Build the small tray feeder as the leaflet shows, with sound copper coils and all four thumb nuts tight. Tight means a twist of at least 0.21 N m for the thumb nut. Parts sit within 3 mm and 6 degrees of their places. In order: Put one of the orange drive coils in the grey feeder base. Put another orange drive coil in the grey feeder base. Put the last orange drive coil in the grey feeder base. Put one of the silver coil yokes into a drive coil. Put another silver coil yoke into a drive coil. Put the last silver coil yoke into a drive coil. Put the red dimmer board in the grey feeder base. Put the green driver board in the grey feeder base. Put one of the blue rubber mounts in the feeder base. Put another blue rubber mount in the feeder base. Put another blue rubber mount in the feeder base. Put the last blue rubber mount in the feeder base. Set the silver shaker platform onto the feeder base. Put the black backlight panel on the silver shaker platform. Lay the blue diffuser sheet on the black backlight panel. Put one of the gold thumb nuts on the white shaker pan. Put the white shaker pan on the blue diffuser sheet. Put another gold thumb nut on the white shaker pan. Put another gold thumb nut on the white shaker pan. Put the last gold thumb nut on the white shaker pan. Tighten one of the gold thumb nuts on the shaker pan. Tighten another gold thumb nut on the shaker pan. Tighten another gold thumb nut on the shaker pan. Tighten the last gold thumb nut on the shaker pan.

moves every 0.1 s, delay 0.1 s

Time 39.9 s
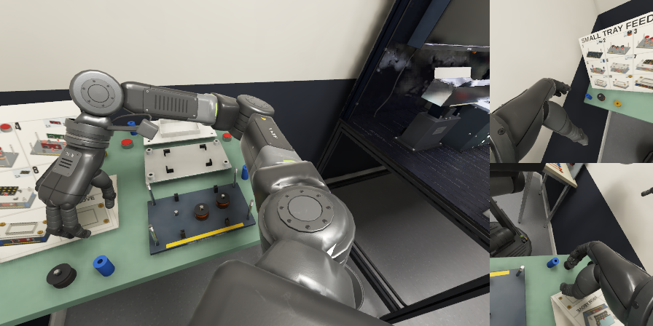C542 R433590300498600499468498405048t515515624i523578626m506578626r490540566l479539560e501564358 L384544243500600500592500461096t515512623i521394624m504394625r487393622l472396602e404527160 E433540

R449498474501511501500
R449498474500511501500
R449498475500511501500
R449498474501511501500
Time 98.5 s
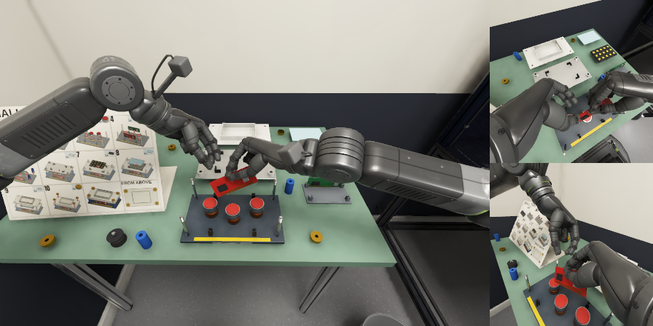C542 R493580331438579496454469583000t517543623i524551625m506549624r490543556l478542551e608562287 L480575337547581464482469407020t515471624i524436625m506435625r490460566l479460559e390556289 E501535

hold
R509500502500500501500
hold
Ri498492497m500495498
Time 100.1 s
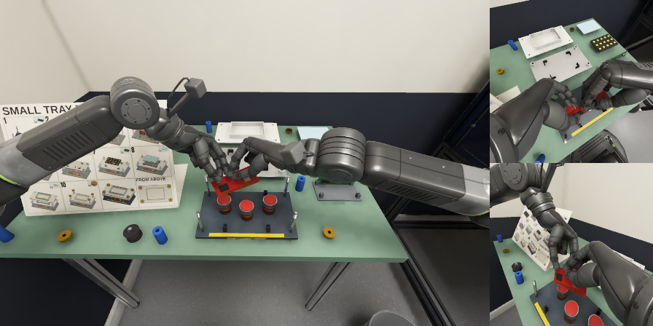C542 R493581331438578496454468583000t517543623i524551625m506548624r490543556l478542551e608562287 L485585332545579460479465409020t515471624i524436625m506435625r490460566l479460559e392560290 E501535

hold
Lt500497500i500501500m500502500
Lt500495500i500504500m500504500
Lm500504500
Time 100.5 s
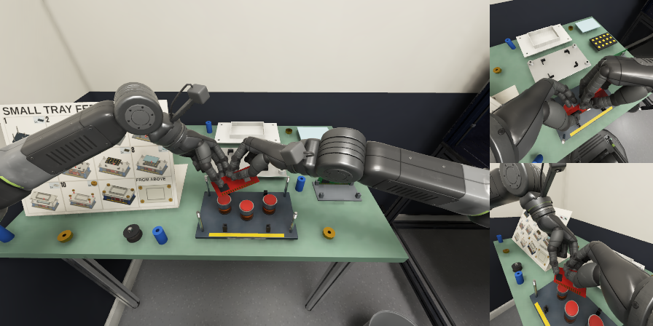C542 R493581331438578496454468583000t517543623i524551625m506548624r490543556l478542551e608562287 L485585332545579460480465408017t515469624i524437625m506437625r490460566l479460559e392560290 E501535

Lt500496500i500504500m500504500
Lt500496500i500504500m500504500
Lt500496500i500504500m500504500
Lt500496500i500504500m500505500
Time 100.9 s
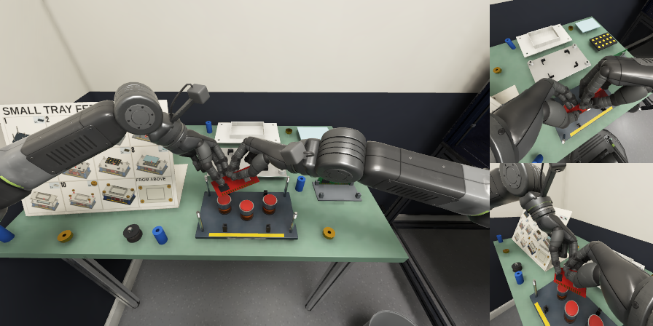C542 R493581331438578496454468583000t517543623i524551625m506548624r490543556l478542551e608562287 L485585332545579460480465408006t515464624i524442625m506442625r490460566l479460559e392560290 E501535

Lt500496500i500504500m500505500
Lt500496500i500504500m500505500
Lt499500500i500505500m500499500
Lt500498499i500502500m500501499
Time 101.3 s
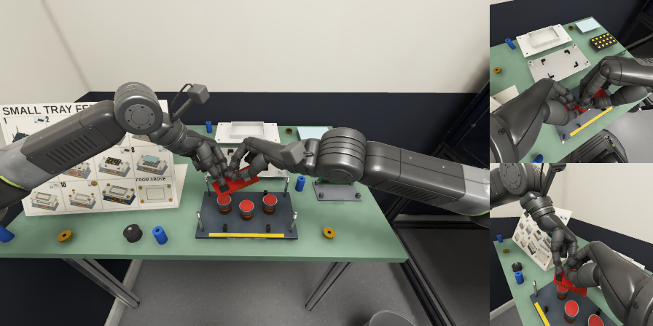C542 R493581331438579496454468583000t517543623i524551625m506548624r490543556l478542551e608562287 L485585332545579460480465408000t515461625i524446625m506446626r490460566l479460559e392560290 E501535

Lt500491497i499502499m500504498r500500499
Lt501484494i498504497m500507497r500500497l500500497
Lt502481493i498506497m499509496
Ri497492497 Lt502483493i498507497r500500497
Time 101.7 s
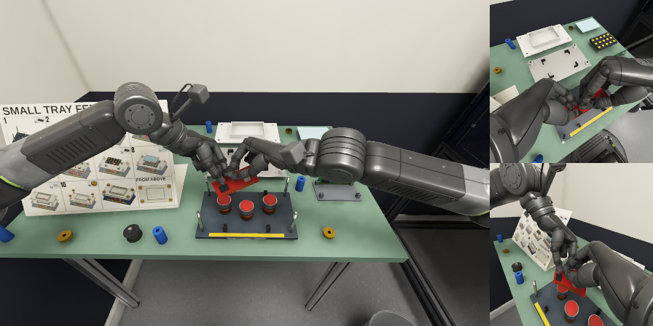C542 R493581331438578496454468583000t517544623i524551625m506548624r490543556l478542551e608562287 L485585332545579460480465408000t515459624i523446625m506445626r490460564l479460557e392560290 E501535

Lt502484494r500500497l501499498
Lm500510495l501499498
Rt500514494 Lr500500497l501499498
Lr500500497l500500498
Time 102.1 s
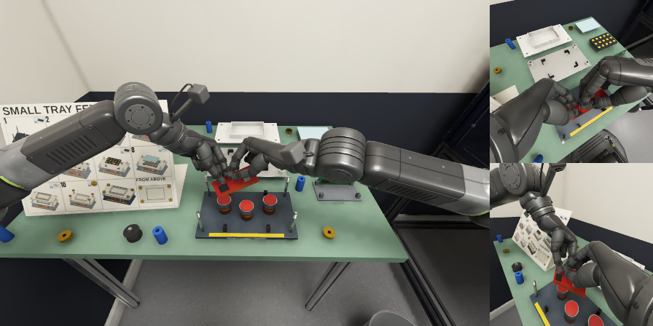C542 R493581331438578496454468583000t517543623i524551626m506548624r490543556l478542551e608562287 L485585332545579460480465408000t515459624i523447625m506446626r490460561l479459555e392560290 E501535

hold
Rt499511495i498493497m500497497 Lr500499497l500500498
R500498500t498499499i500504500m500506500r500498502l500499501
Rt498486501i502515501m501518501r500498507l501499504
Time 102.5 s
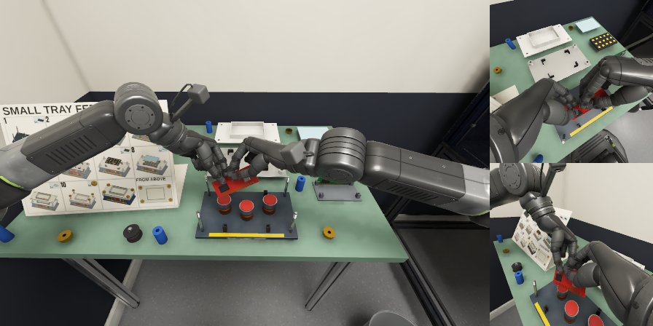C542 R493581331438579496454469583000t517543623i524551626m506549624r490542556l478542551e608562287 L485585332545579460480465408000t515459624i523447625m507446626r490460558l479459553e392560290 E501535

R499497500t498481502i501517501m500516501r500498509l501498505 Lr500499499l500499499
Rt498480502i500514500m500518501l500499504
R500497499t499489500i499506499m500508500r499501503
R501497499t500497500m500504500r500500502l500500502 Lt502485494m499511494r500499499l500500499
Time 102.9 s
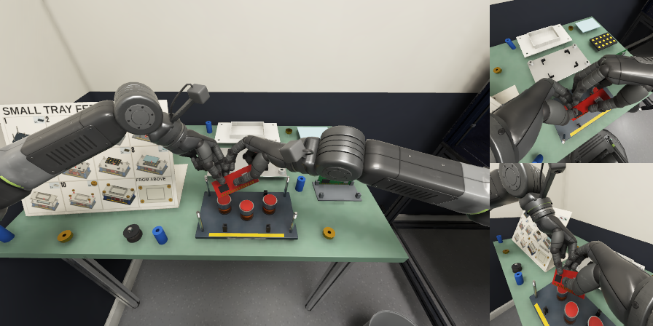C542 R493580331438578496454468583031t515524625i524569626m506570625r490540565l478540556e608562288 L485585332545579460480465408000t515459624i523446625m507446626r490459557l478458552e392560290 E501535

R502496500r500500501
R502495500t500501500m500499500
R503493500l500500501
R504491501
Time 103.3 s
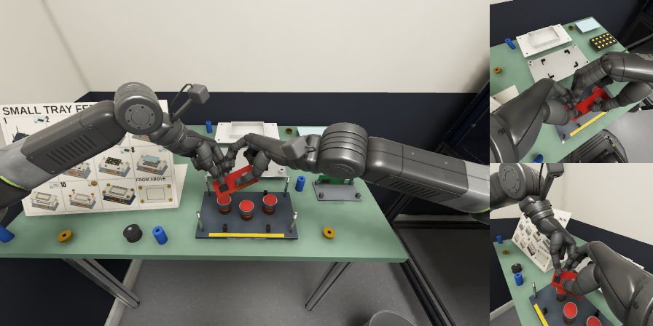C542 R493579331438578496454468583030t515524625i524569625m506570625r490540566l478540558e608561287 L485585332545579460480465408000t515459624i523446625m508446626r490458556l478458551e392560290 E501535

R506487502
R509482504
R512478505l501499501
R513477506
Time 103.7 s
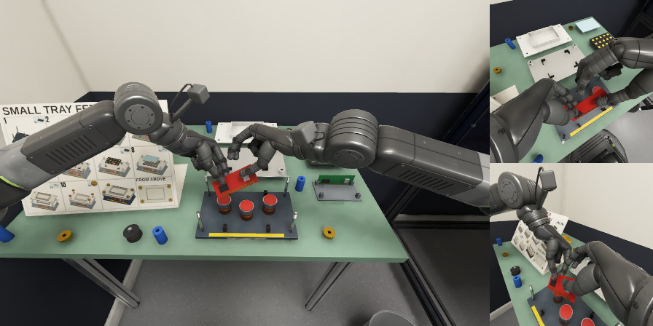C542 R497572333438579496454468583030t515524624i524569625m506569625r490540566l478540559e610557286 L485585332545579460480465408000t515459624i523446625m508446626r490458556l478458551e392560290 E501535

R512478506
R509484505
R504492502 Li499506497m497512493r499499500
hold
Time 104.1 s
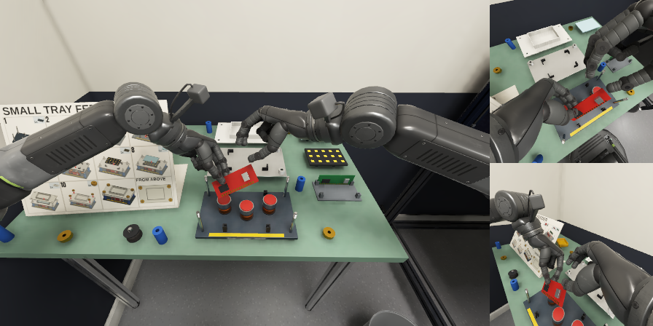C542 R501566336438579496454468583030t515524624i524569625m506569625r490540566l479539559e611555285 L485585332545579460480465408000t515459624i523446625m507446625r490458556l478458551e392560290 E501535

hold
Lt502486495i499507498m500510495
hold
hold
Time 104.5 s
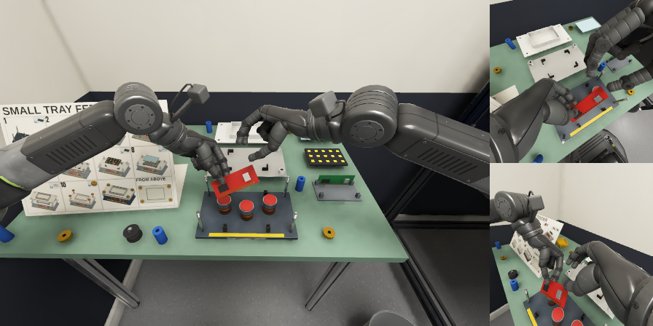C542 R501566336438579496454468583030t515524624i524569625m506569625r490540566l479539559e611555285 L485585332545579460480465408000t515458624i524445625m505446625r490457556l478458551e392560290 E501535

R511504503500503497500t500505500i500495500m500496500 L505505491509499506500
R523510506501506494500 L510511482519497513500
R534515509501508492500t500505500i500495500m500496500e516496484 L515514475525497518500
R540518511501510491500i500499500m500499500 L517515473527497519500
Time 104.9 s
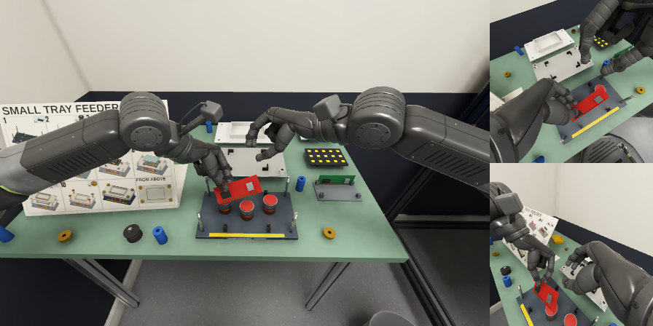C542 R509570338444583500458471586021t515529624i524564625m506565625r490540566l479539559e615554281 L488589327533592480486483402000t516459624i524446625m505446625r490457556l478458551e394558291 E501535

R543519514501511489500t500507498i499497499m500497499r500500498l500500499 L517518474528497520500
R543520514500511489500t500501500i500499500m500499500r499500500l500500501 L515520477528496519500
R542520514500511489500t500506498i499496499m500497499r500500499l500500499 L511521482525497517500e545498523
R542521514499511488500t500497501i500501501m500500501r500500501l500500501 L507521487520498514500e541502518
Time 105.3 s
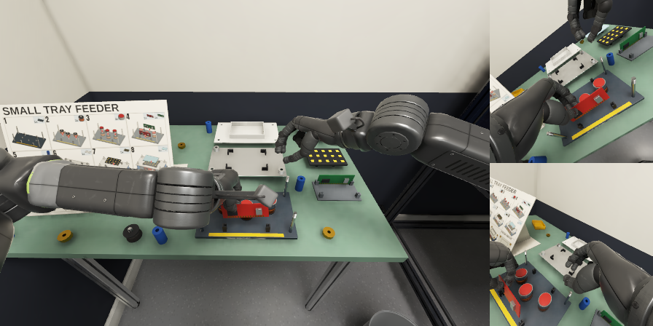C542 R527579345457590509468476592015t515532624i523562625m506563625r490540566l479539559e620554275 L493598319507598518491518402000t516459624i524446625m505446625r490457556l478458551e409556301 E501535

R542520514499511488500 L503513493512499508500
R542520514498511489500 L501505497504499503500
R541520514498511489500
R542520514498511489500
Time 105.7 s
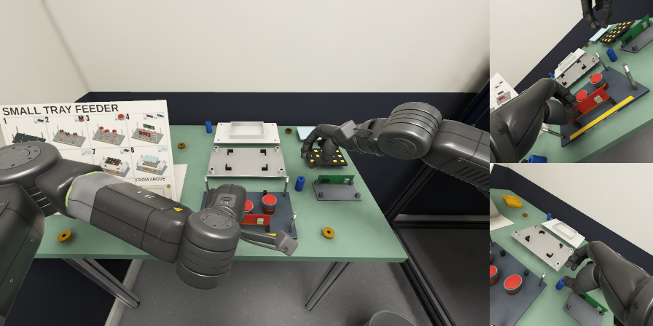C542 R545588351474596512480483596018t515530624i523563626m506564625r490540566l479539560e623555271 L494602318500596528491528404000t516459624i524446625m505446625r490457556l478458551e416557304 E501535

R542520514497511489500e502499497 L499499499t501486495i498507497m500511494
R542521514497511489500e501498498
R540521514497511489500
R537522513497510490500
